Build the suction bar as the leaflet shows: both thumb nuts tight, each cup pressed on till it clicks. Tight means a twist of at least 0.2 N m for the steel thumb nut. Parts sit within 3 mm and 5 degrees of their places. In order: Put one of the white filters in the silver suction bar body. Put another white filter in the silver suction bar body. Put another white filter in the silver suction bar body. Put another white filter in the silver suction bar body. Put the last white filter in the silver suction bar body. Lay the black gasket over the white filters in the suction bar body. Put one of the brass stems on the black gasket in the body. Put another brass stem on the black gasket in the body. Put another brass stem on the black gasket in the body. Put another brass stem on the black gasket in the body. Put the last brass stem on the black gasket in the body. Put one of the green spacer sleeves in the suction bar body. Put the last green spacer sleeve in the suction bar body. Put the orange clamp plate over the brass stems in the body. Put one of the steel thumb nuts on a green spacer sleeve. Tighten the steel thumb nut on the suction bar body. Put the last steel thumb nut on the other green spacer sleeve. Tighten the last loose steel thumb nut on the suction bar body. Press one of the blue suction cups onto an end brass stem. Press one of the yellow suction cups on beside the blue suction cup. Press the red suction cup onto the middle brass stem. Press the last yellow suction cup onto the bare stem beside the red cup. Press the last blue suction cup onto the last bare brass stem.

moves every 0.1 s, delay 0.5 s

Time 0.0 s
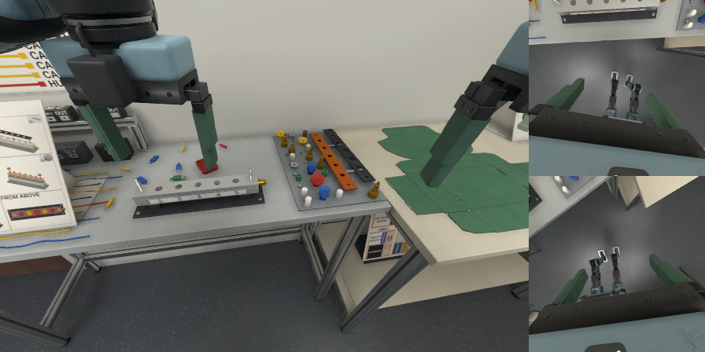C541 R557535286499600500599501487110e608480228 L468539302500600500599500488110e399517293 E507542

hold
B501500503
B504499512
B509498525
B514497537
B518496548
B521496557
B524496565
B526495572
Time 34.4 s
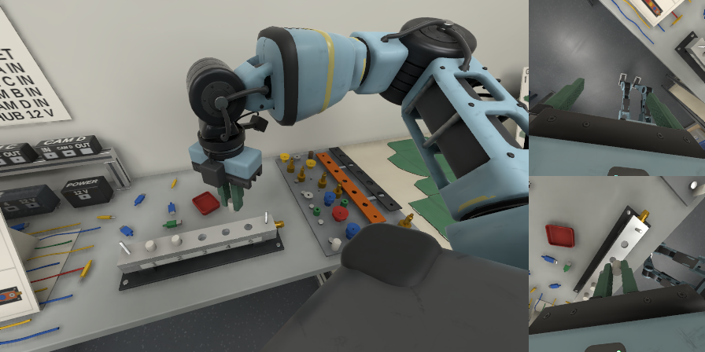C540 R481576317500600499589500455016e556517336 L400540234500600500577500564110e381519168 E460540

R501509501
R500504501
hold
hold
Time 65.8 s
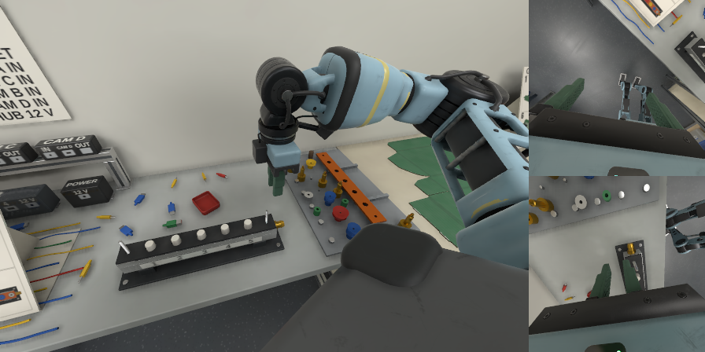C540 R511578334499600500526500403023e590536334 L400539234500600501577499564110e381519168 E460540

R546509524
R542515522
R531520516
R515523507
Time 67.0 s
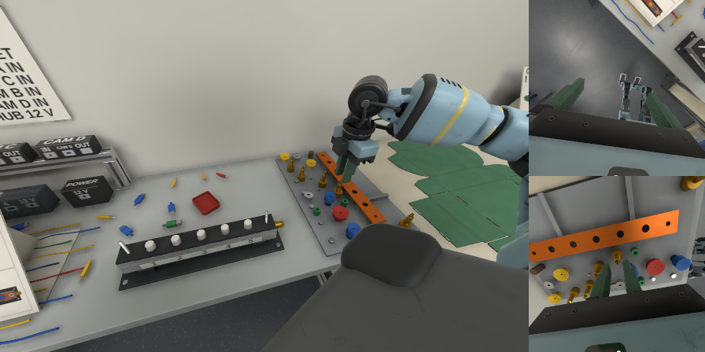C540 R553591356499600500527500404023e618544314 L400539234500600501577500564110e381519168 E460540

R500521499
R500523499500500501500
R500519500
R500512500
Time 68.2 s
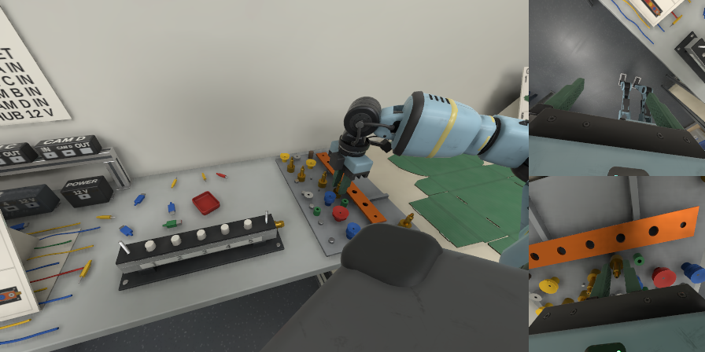C540 R553601356499600500527501404022e619545314 L400539234500600501577500564110e381519168 E460540

R500486500
R500470500
R498455500500499500500
R494450498500498500500
R478459491500494499500
R461475483500490499500e477490522 Le500501500
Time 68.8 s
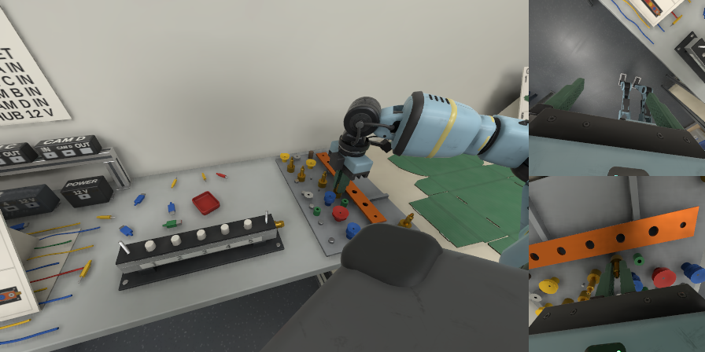C540 R553601356499600500527501404011e619545314 L400539234500600501577500564110e381519168 E460540

R451487478500488500500
R449492476500488500500
R449497475499488500500
R448497476499488500500
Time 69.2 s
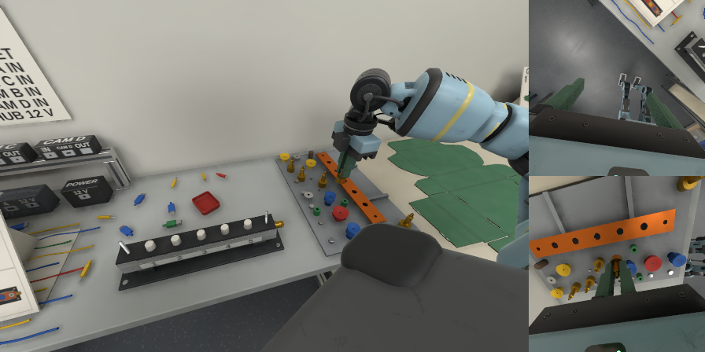C540 R552584355498600501528501404011e617544315 L400539234500600501577500564110e381519168 E460540

R448497477500488500500e458487521
R448497476500487501500e454487519
R448497476500488501500e452487516
R448498476499488500500
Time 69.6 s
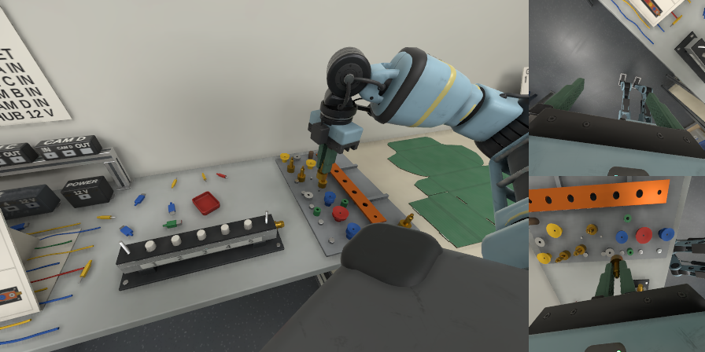C540 R533577347499600501544501410011e606540325 L400539234500600501577500564110e381520168 E460540

R448497477500488500500
R448497477500488501500
R449497476500488501500
R449497476500488500500e444491498
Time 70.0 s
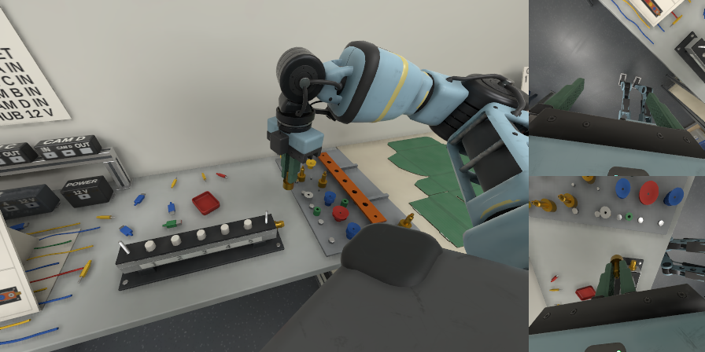C540 R508575335499600500561501421011e582533336 L400539234500600501577500564110e381520168 E460540

R449497476500488500500
R449497477500488500500
R448497477500488501500
R449498477500488501500
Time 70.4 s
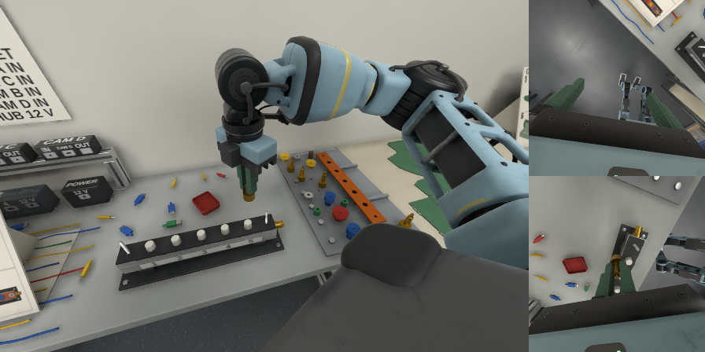C540 R488574326500600500573500431011e564531339 L400539234500600500577500564110e381520168 E460540

R451503478500490501500
R456510480500492500500e458502481
R472517487500495500500e472505487
R488520495
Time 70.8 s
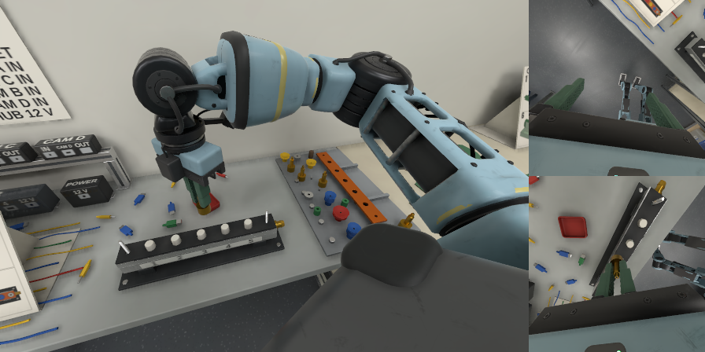C540 R467573316500600499584499446011e540528337 L400539234500600500577500564110e381519168 E460540

R498516500
R501508501
R501503501
hold
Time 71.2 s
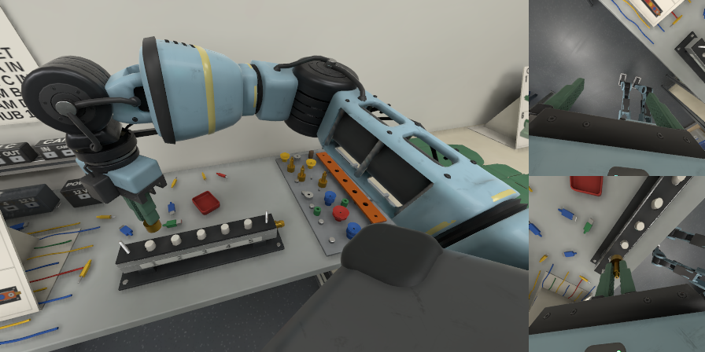C540 R446574306501600499591499459011e519528330 L400539234500600500577500564110e381519168 E460540

R500500500
hold
hold
R500504500
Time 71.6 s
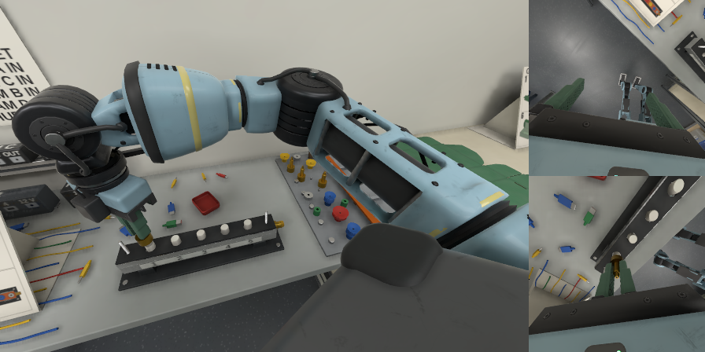C540 R442581305500600499592499460011e516531329 L400539234500600500577500564110e381520168 E460540

R499507500501500500500
R499507500
R500505500
R500506500
R500507500
R500508500
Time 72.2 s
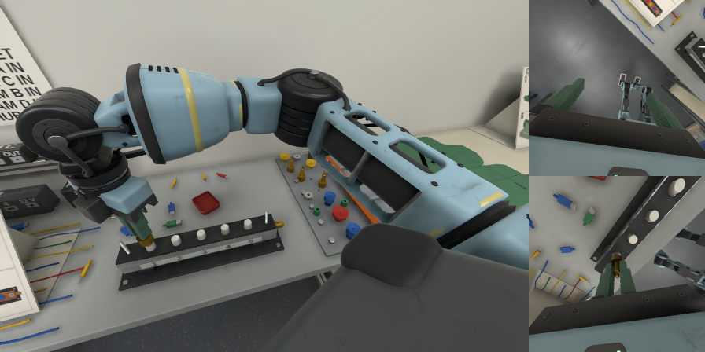C540 R442582305500600499592499460011e516532329 L400539234500600501577500564110e381520168 E460540

R500507500
R500504500
hold
hold
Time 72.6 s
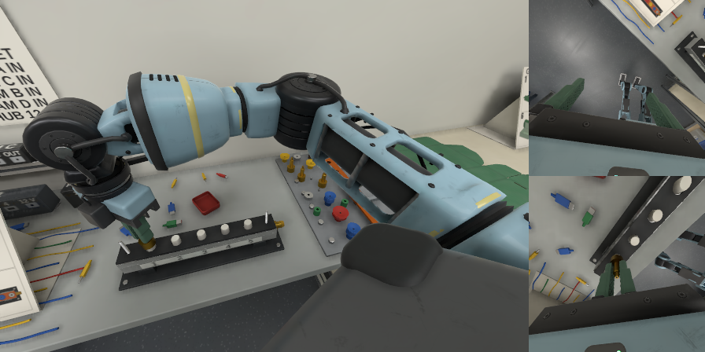C540 R442585305500600500592500460011e515533329 L400539234500600501577500564110e381520168 E460540

R500502500500500500514
R500502500500500500511
hold
R500500500
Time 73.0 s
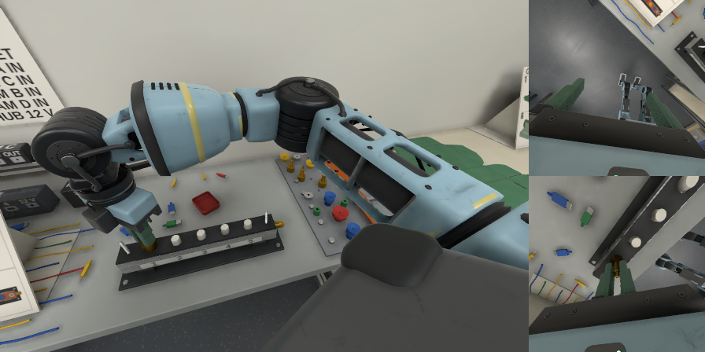C540 R442587305500600500592500460011e515534329 L400539234500600501577500564110e381520168 E460540

R500491500
R500477500
R507467504
R519467511
R532476520
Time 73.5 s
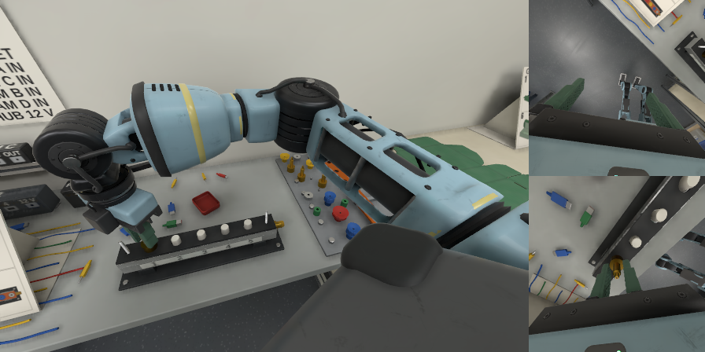C540 R442587305500600500592500460022e515535329 L400539234500600500577500564110e381520168 E460540

R541488525
R545497527e547499517
R546500528e550502515
R546501528500501500500e550504512
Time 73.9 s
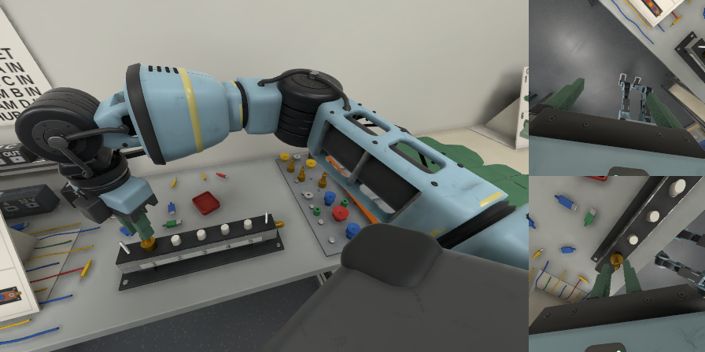C540 R443579306500600500592500460022e517531329 L400539234500600501577500564110e381520168 E460540

R546501528e548504508
R546501528
R547502527
R546501528
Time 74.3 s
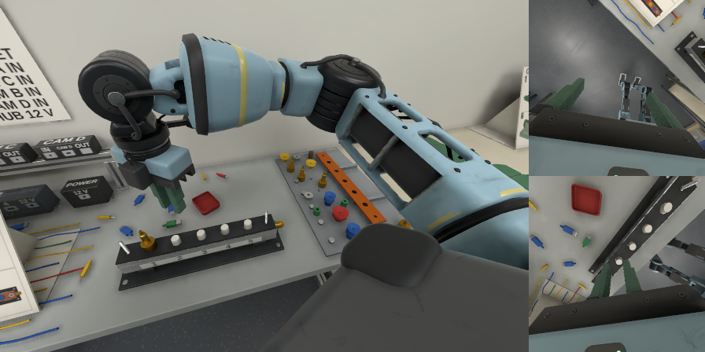C540 R459573315500600500592500460022e533528336 L400539234500600501577499564110e381520168 E460540

R546502528
R546501528
R546501528e545504490
R546501528
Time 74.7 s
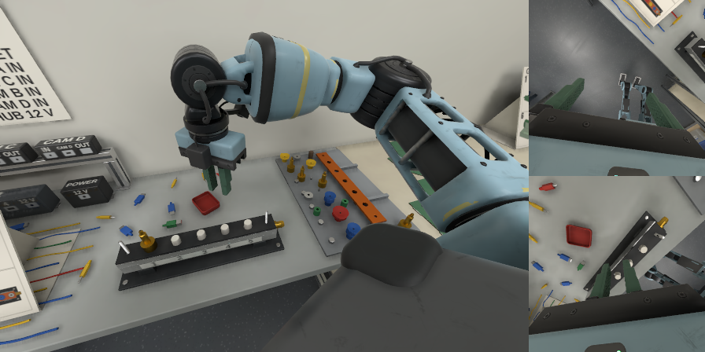C540 R479573327499600500591501460022e555530340 L400539234500600500577500564110e381520168 E460540

R546501527
R546502528
R546503528
R545505527500501500500
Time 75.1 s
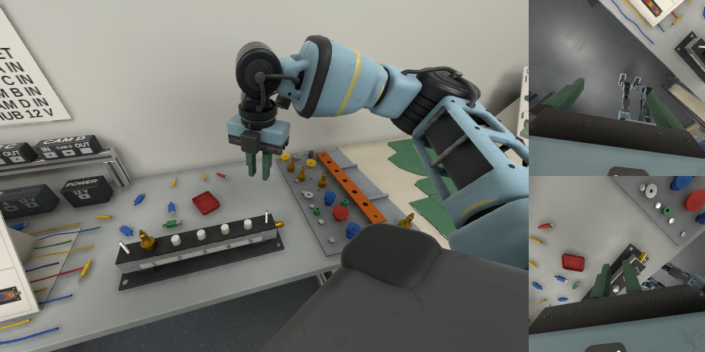C540 R499574339499600500591501460022e576534338 L400539234500600501577499564110e381519168 E460540

R546509527
R542516525
R535526521500500499500
R523530514
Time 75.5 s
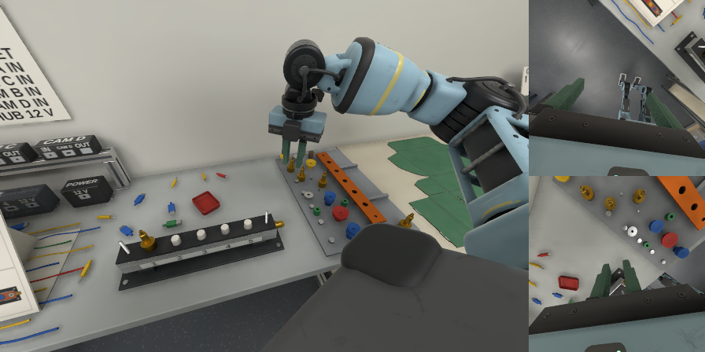C540 R519574352499600500591501460022e593537332 L400539234500600501577499564110e381520168 E460540

R510528506
R502520501
R499511500
R499504500
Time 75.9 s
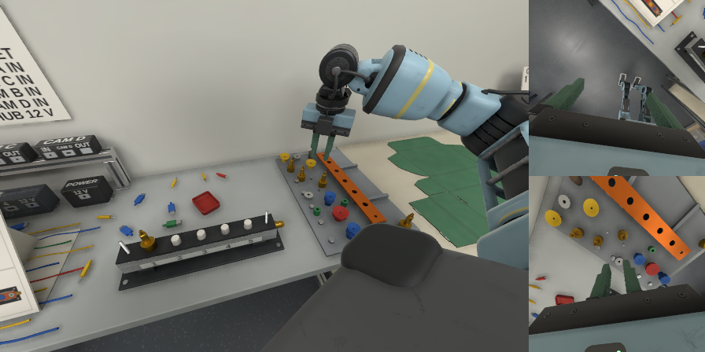C540 R540580364499600500591501459022e606542325 L400539234500600501577499564110e381520168 E460540

hold
R500501500
hold
hold
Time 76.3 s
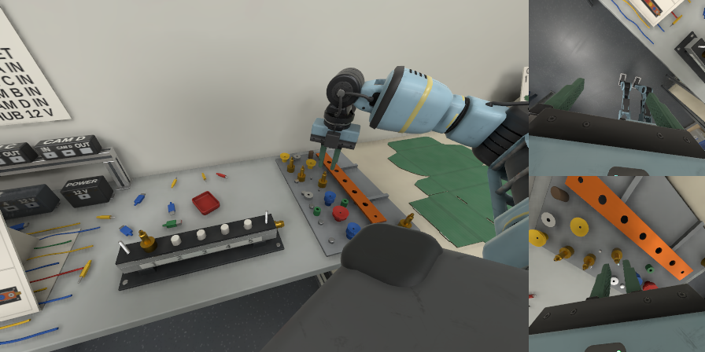C540 R544590367499600500591501459022e608543323 L400539234500600501577500564110e381519168 E460540

hold
R500510499
R501520499
R501523499
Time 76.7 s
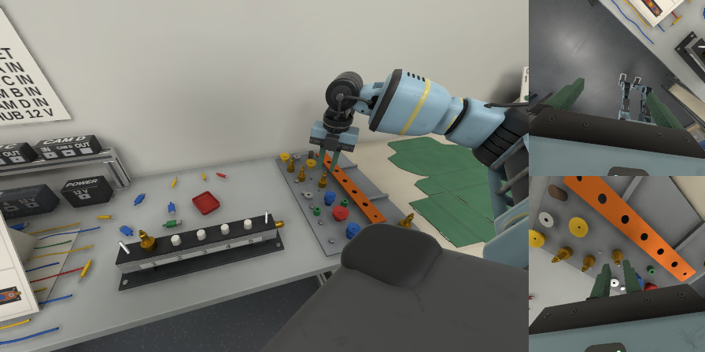C540 R544591367499600500591501459022e608544323 L400539234500600501577500564110e381519168 E460540

R500519500
R500512500
R500505500
hold
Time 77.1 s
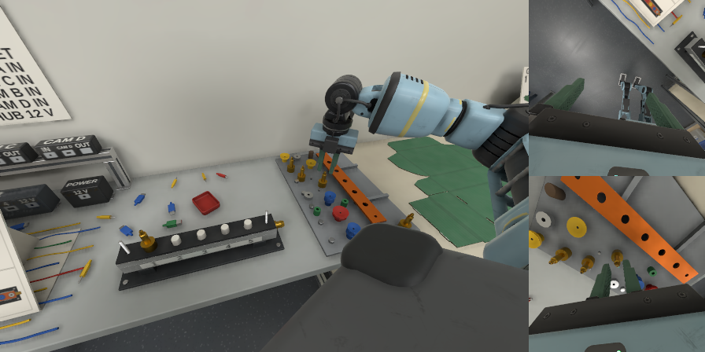C540 R544594366499600500591501459022e608544323 L400539234500600501577500564110e381519168 E460540

hold
R500500500500499501484
hold
R500500500500500500500
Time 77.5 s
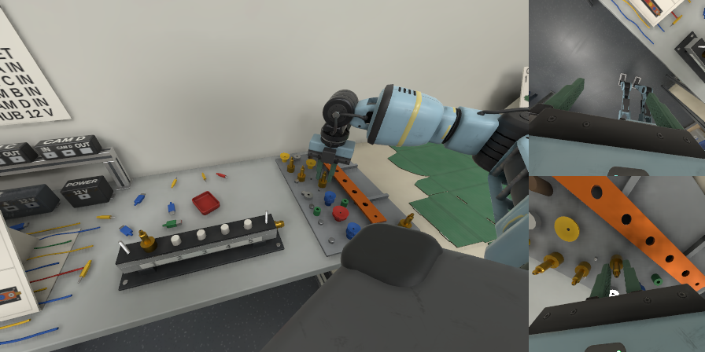C540 R544601366499600500591501459022e609545323 L400539234500600501577500564110e381520168 E460540

hold
hold
hold
R500486500
R500471500
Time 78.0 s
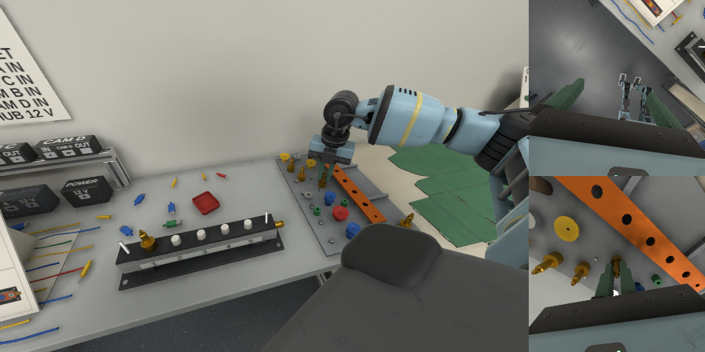C540 R544601366499600500591501460012e609545323 L400539234500600501577500564110e381519168 E460540

R499457500e498491502
R498450499e495489505
R489452494e490489508
R479461487e485489510 Le500501500
R467474479500501499500
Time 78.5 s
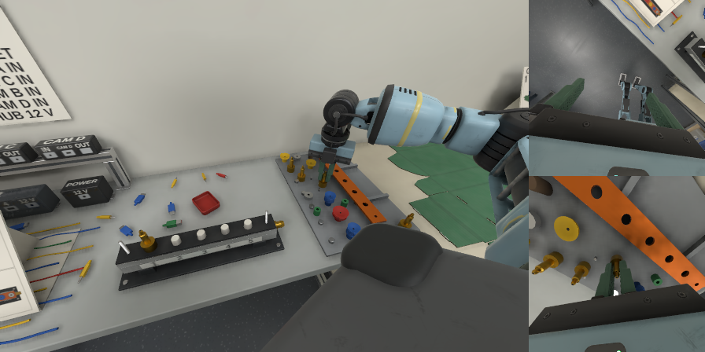C540 R544599366499600500591501459012e609545323 L400539234500600500577500564110e381519168 E460540

R459485473
R454493471499501500500
R454497471
R454497470500501501500e467491514
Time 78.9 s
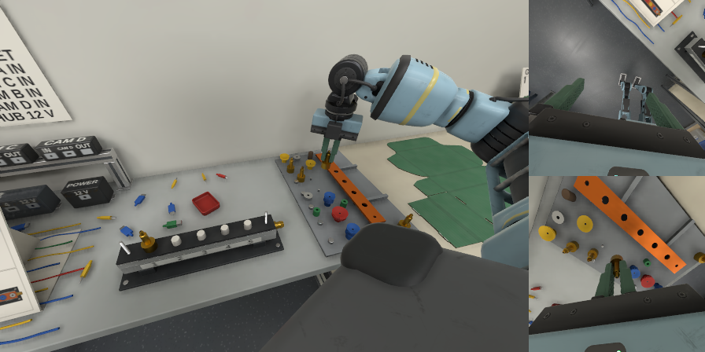C540 R541578365499600500591501459012e605541326 L400540234500600500577500564110e380520168 E460540

R454497470e465489513
R454496470500501500500e463488512
R454497470
R453497470
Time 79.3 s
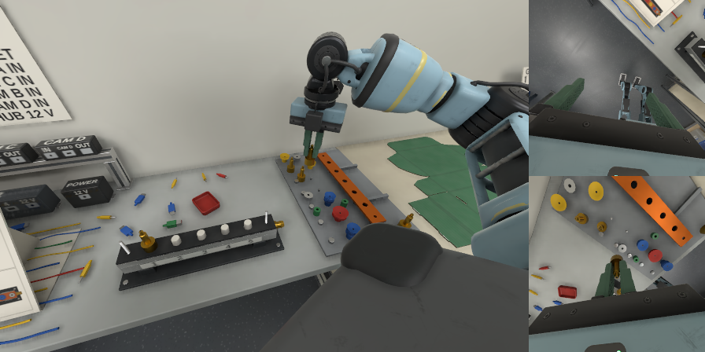C540 R526572355500600500591500458012e597538330 L400539234500600500577500564110e381520168 E460540

R453497470499501501500
R454496470
R455497471e453489500
R454497471500501500500
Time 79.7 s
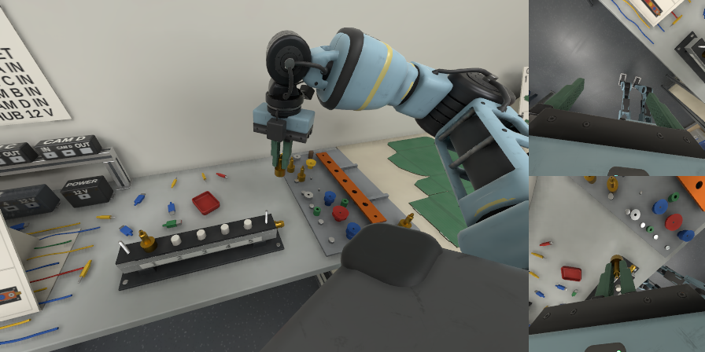C540 R507570342500600500590500457012e582533336 L400539234500600501577500564110e381519168 E460540

R453496470
R454498470
R455502471
R463514476500501501500e461500489
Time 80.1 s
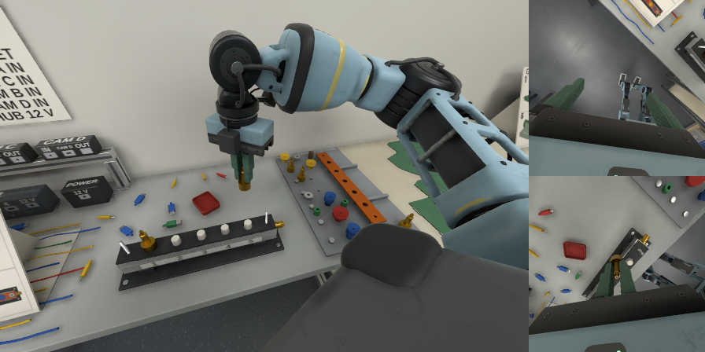C540 R487569329500600499590500456012e562530339 L400539234500600500577500564110e381519168 E460540

R472524481
R485527490
R495524497
R500516500
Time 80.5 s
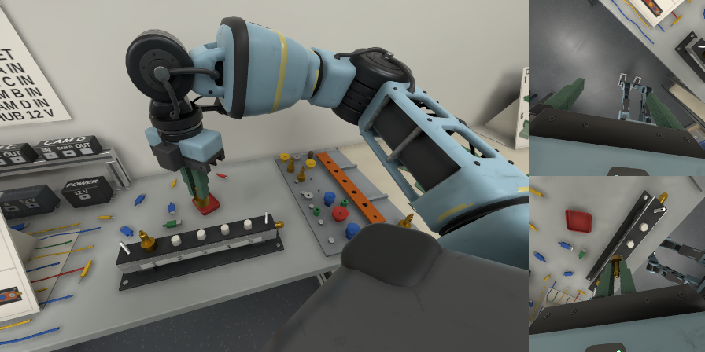C540 R464568315500600499589499455012e535526336 L400540234500600500577500564110e381520168 E460540

R501508501
hold
hold
R500500500
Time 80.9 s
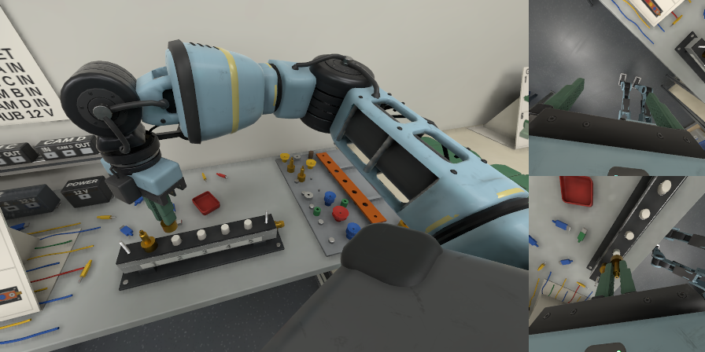C540 R454576308500600499589500454012e527529334 L400539234500600501577500564110e381519168 E460540

hold
hold
R501503500
R501507501
